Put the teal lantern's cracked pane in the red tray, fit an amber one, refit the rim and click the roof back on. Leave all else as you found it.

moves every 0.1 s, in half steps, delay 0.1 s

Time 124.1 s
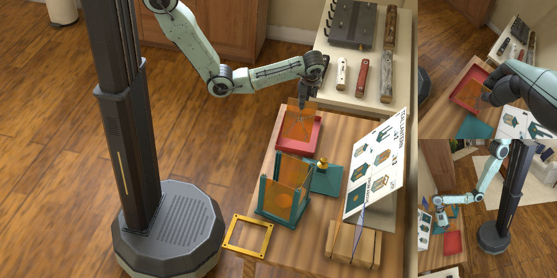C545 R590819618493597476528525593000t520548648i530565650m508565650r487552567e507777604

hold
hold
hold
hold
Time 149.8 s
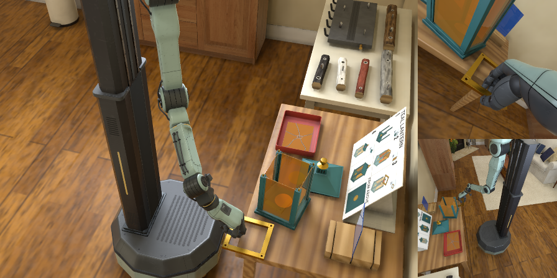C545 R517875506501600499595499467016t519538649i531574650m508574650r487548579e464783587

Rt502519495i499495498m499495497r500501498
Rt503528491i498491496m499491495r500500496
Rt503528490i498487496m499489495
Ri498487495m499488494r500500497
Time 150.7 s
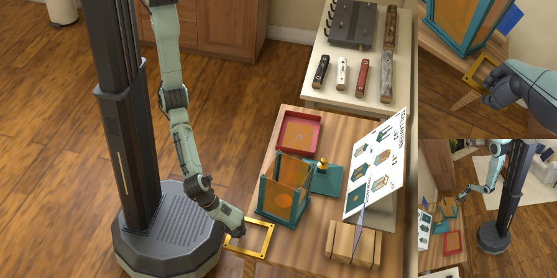C545 R517875506501600499595499467012t519542648i530573649m508573649r487549572e464783587

Rr500501497
R498498501499500496500
R498496501497500490500
R499494502496500487500r500502499
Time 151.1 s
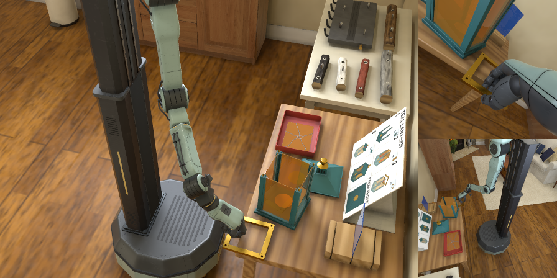C545 R517875506502600498594498467012t519542648i531573649m509573649r487550568e464783587

R498486501494498485500
R496472501
R499462502499500496500
R500464500
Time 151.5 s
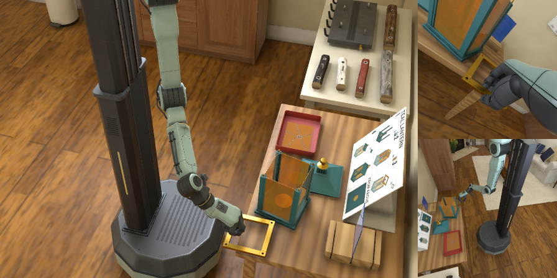C545 R516872506510599495594489468012t519543648i531573650m509574650r487552567e463783590

R500472500
R500486500
hold
R500498500
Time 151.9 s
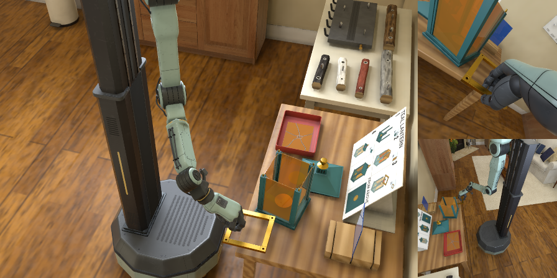C545 R516866506511599495594488468012t519543648i531573650m509574650r487552567e462784593

hold
hold
hold
R500480500
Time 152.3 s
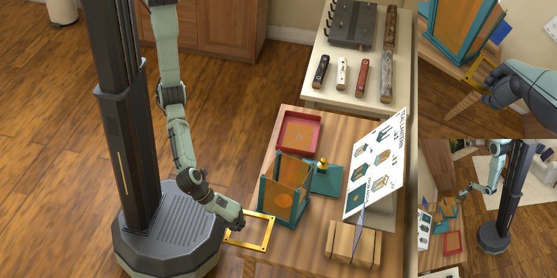C545 R516866506511599495594488468012t519543648i531573650m509574650r487552567e462784593

R500458500
R500434500t503525491m498486494
R500418500
R500406500
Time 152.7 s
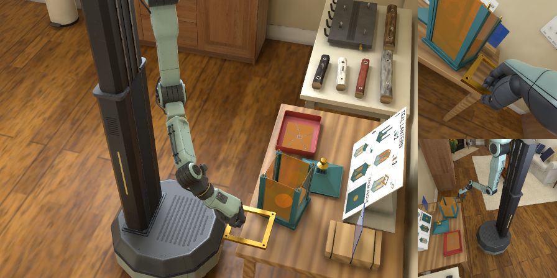C545 R516857506511599495594488468012t519543648i531573650m508574650r487552567e461784596

R500402500
R500400500
R502402501
R509402508502502499500
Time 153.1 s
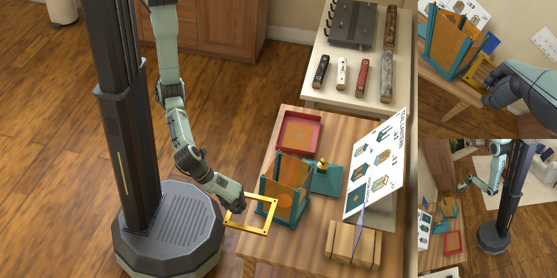C545 R516836506511599494594488468012t519543648i530574650m507574650r487552567e461784598

R515404516
R530412531502504499500
R541424542502506501500
R552436556502508501500
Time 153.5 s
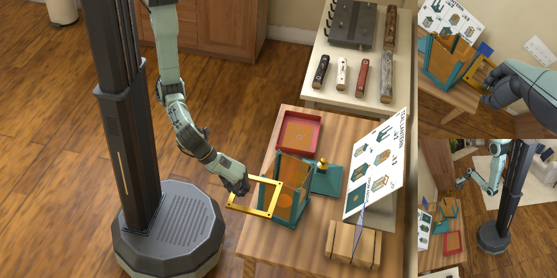C545 R520815510510599495593488466012t519543648i530574650m507574650r487552567e461784599

R558450562501508502500
R563470567501510502500
R566488570502510501500
R564508571502510499500
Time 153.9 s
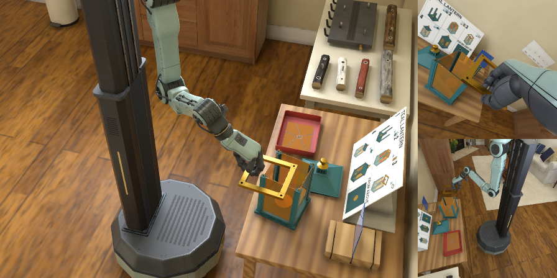C545 R532805523507600495591491459012t519543648i530574650m507574650r487552567e460784603

R563526567502510499500
R558536562502508501500
R552536556500508500500t502524491m500486493
R537528541500506500500
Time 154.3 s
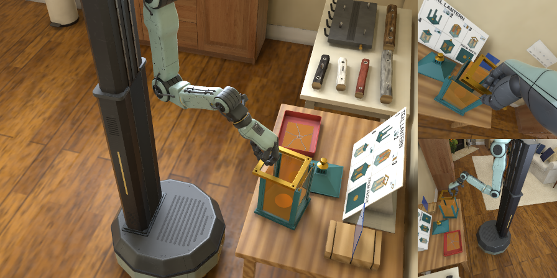C545 R546809538505600496588494452012t519543648i530574650m507574650r487552567e457784607

R522518525
R512508511
R503502503501500498500
R500500500
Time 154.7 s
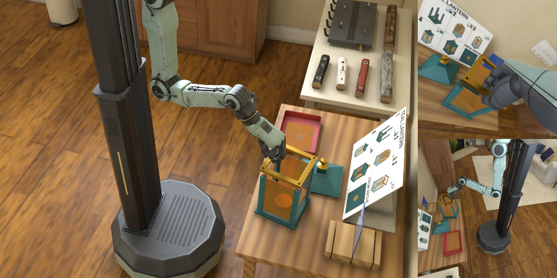C545 R552814545504600496586494450012t519543648i530573650m508574650r487552567e456784607

hold
hold
hold
hold
R497510503498504499500
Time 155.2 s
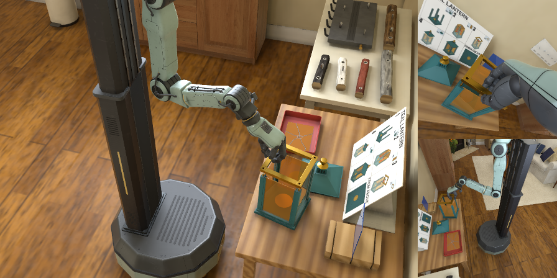C545 R552814545505600496586494449012t519543648i530573650m508574650r487552567e456784607

R495522506495508497500
R495524506497508497500
R497522505498506499500
R501518502
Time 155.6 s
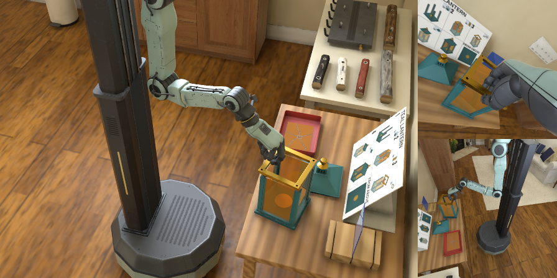C545 R552818545505600494584492446012t519543648i531573650m508574650r487552567e453784609

R500514500
hold
R500504500
R500502500
